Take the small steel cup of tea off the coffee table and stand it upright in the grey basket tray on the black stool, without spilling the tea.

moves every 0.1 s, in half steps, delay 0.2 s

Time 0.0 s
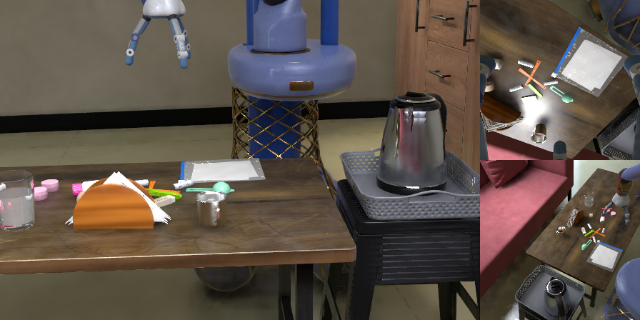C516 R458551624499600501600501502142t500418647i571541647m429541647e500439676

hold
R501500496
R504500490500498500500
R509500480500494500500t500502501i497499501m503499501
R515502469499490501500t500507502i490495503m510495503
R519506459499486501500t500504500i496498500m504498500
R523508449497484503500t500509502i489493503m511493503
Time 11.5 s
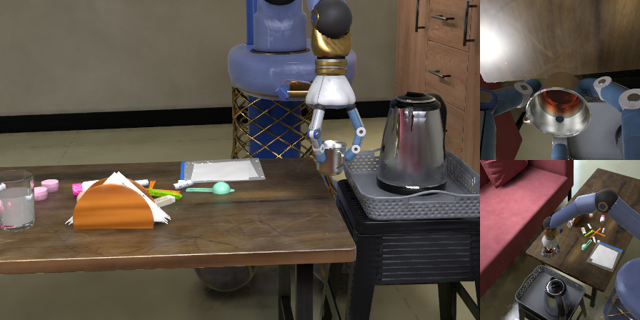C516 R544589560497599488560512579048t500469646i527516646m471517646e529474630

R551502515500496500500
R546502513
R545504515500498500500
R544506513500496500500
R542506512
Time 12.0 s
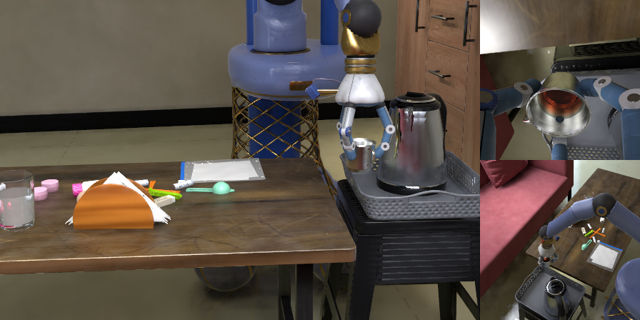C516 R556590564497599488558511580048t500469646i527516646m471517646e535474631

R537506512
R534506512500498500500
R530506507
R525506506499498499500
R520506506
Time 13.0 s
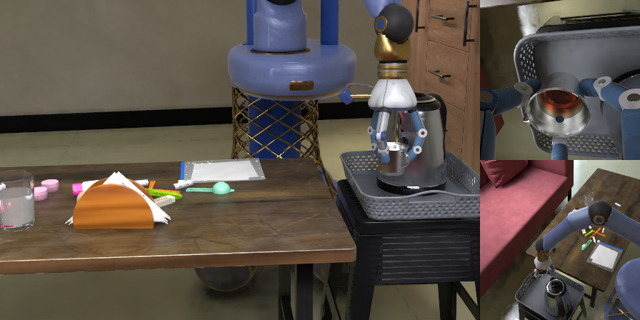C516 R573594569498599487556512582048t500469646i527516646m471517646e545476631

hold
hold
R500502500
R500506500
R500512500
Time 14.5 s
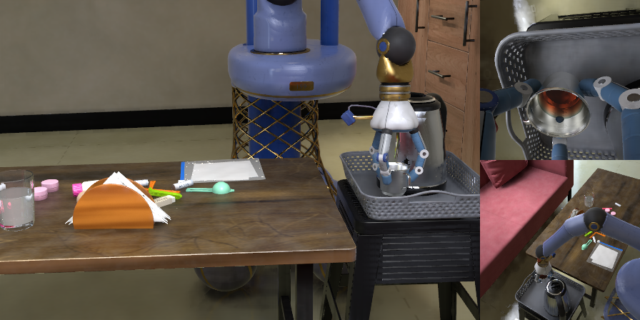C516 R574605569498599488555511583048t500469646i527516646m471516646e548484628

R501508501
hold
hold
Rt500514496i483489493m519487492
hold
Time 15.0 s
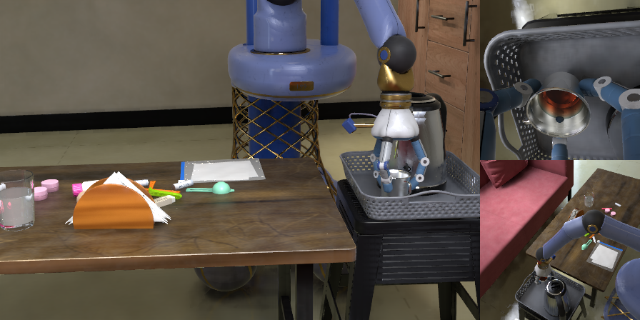C516 R574608569498599488555511583048t500469646i527516646m471516646e548486628

hold
R499502499
R499504499
R500506500
R500508500
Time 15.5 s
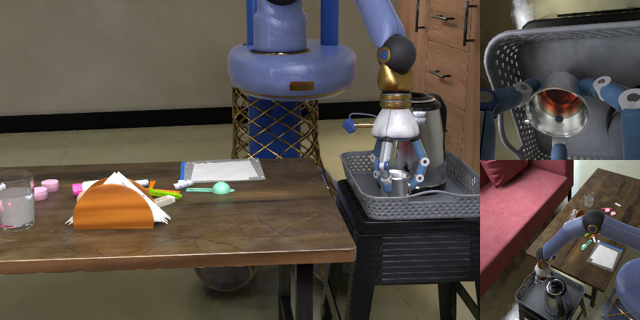C516 R574608569498599488555511583048t500468647i527515646m471516646e548487628

R500510500
R500508500
R500506500
R500506500
R500506500
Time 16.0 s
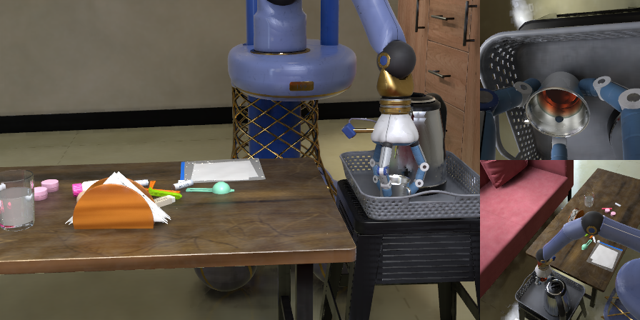C516 R574611569498599488555511583048t500468647i527515646m471516646e548488627

R500504500
R500502500
hold
R500502500
hold
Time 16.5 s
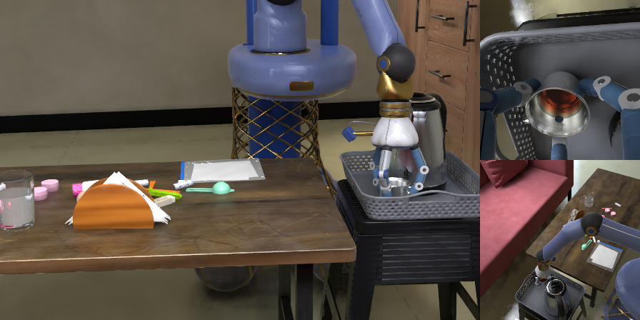C516 R574612569498599488555511583048t500468647i527515646m471516646e548489627

hold
hold
hold
hold
hold
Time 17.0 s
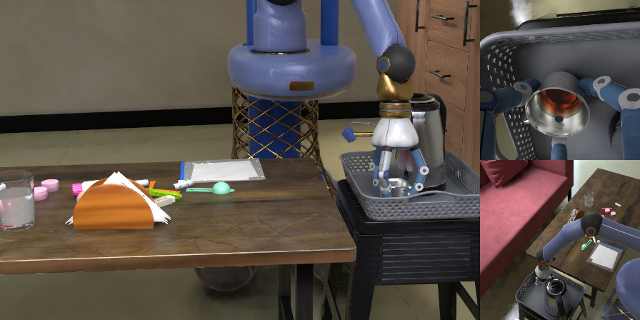C516 R574612569498599488555511583048t500468647i527515646m471516646e548490627

hold
hold
hold
hold
hold
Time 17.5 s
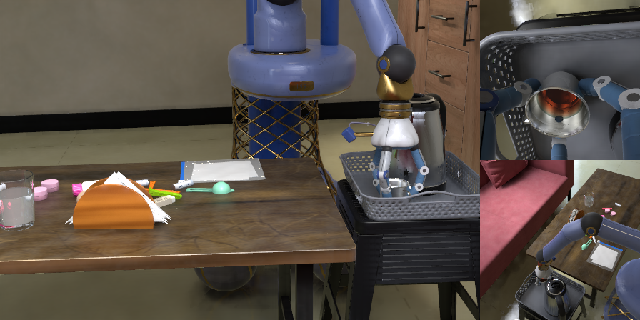C516 R574612569498599488555511583048t500468647i527515646m471516646e548490627

hold
hold
hold
hold
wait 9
R500500500t500513496i487492495m515490494
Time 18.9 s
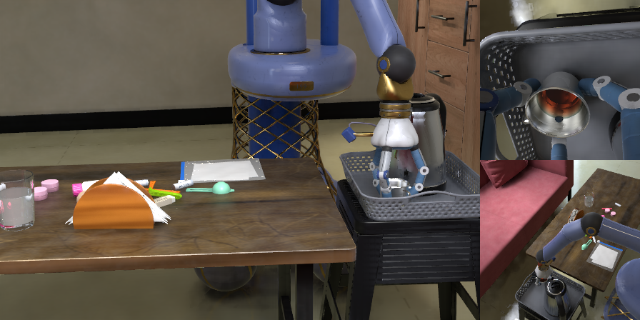C516 R574612569498599488555511583048t500468647i527515646m471516646e548490627

Rt500505498i495497498m506496498
Rt500499500i501500500m499500500
Rt500499500i501501500m499501500
Rt500499500i501501500m499501500
Rt500498500i502501500m498501500
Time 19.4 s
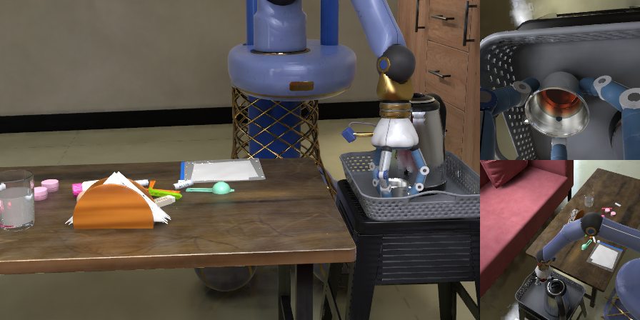C516 R574612569498599488555511583052t500466647i529515646m469516646e548490627

Rt500497500i503502500m498501500
Ri502501500
Rt500498500i502502500
Rt500494500i505504501m496503500
Ri505504501
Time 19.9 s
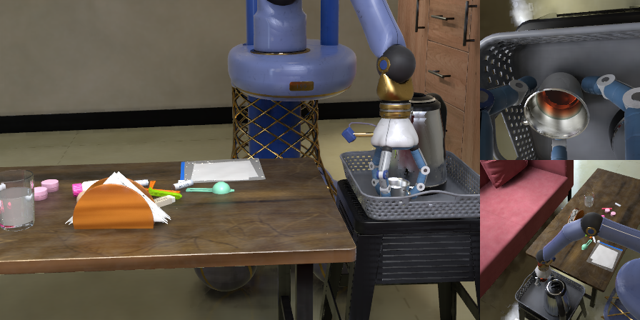C516 R574613569498599488555511583058t500463647i532517646m467518646e549490627

Rm496503500
Rm498502500
Ri501501500
Rt500498500i502501500m498501500
Rt500495500i505503500m495503500
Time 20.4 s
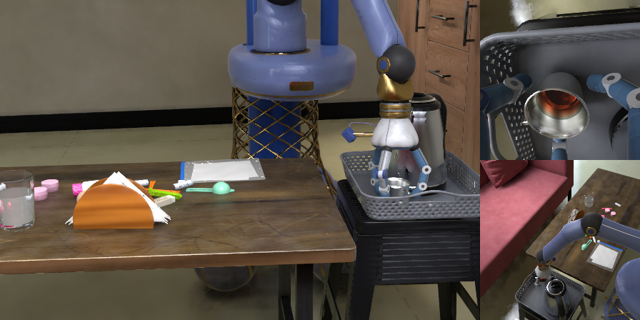C516 R574613569498599488555511583069t500457647i536521647m463521646e549490627

hold
Rm497502500
hold
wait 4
R500496500
R500490500
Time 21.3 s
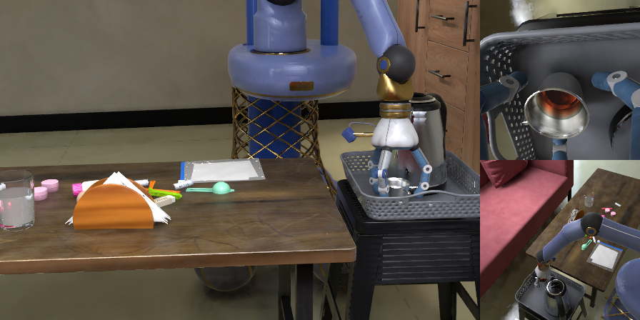C516 R574613569498599488555511583079t500453647i541524647m459524646e549490627

R499482501
R497474500t500499500i501501500m499501500
R499462499
R497454500t500498500i502501500m498501500
R496448501t500494500i505503500m495503500
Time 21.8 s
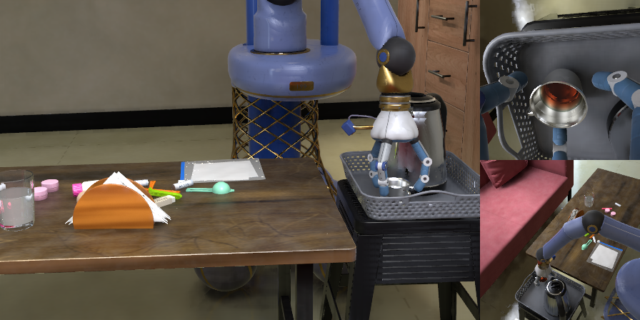C516 R574607569498599487555512583080t500452647i541524647m458524646e547485628

R494444500t500498500i502501500m498501500
R492440500t500494500i506503500m495503500
R489436500t500498500i502501500m498501500
R483436497t500493500i507504500m494504500
R476438493t500498500i502501500m498501500
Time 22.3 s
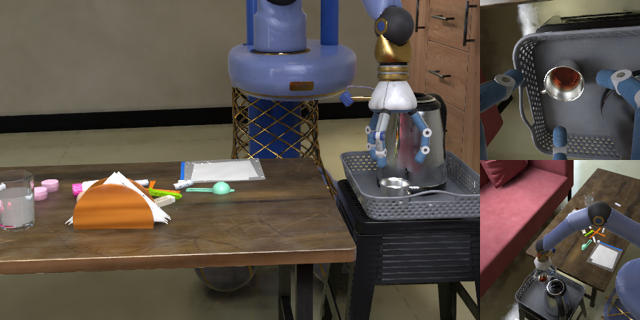C516 R572591569498599487555512583092t500446647i547527647m454527647e544474632

R476442493t500493500i506503500m494503500
R476448493t500498500i501501500m498501500
R479456495t500494500i506503500m494504500
R482466496t500490500i509505500m491506500e494482511
R489474497t500486500i514508500m486508500
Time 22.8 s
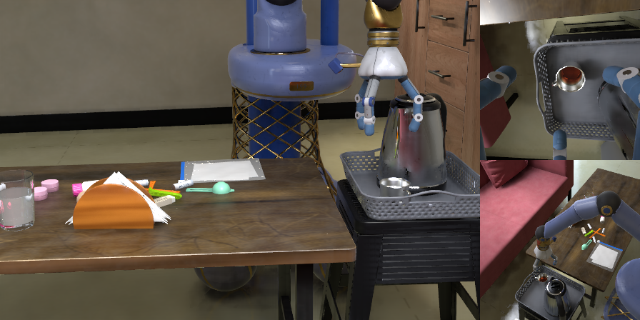C516 R565576567498599487555512583104t500439647i552530647m448530647e538466636

R493482498t500483500i515509500m485508500
R496488499t500490500i511507499m489506499
Rt500493499
Rt500497499m498501500
hold
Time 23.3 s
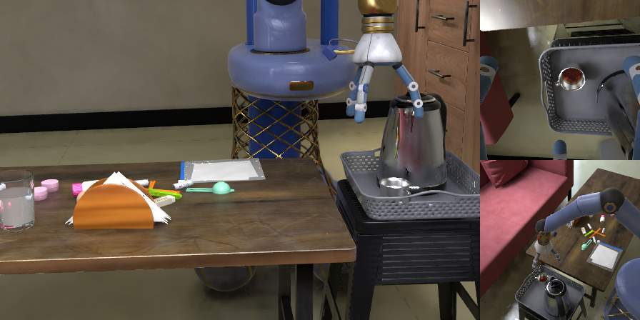C516 R564571567498599488555511583142t500420647i570541647m430540646e537463638

hold
hold
hold
hold
hold
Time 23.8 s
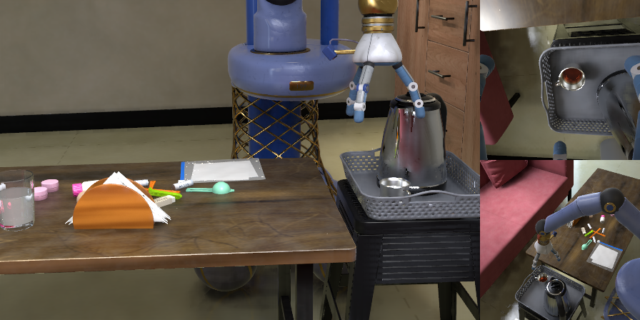C516 R564571567498599488555511583142t500417646i571541647m429541646e537463638

hold
hold
hold
hold
hold
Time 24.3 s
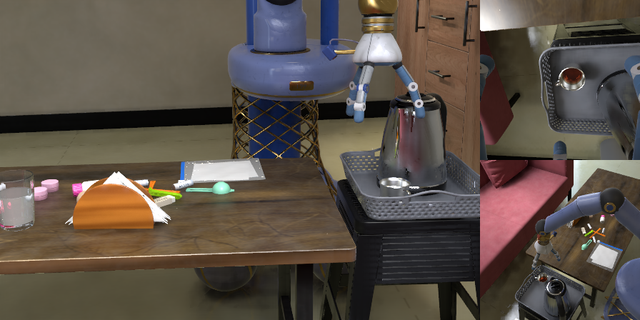C516 R564571567498599488555511583142t500417646i571541647m429541647e537463638

done
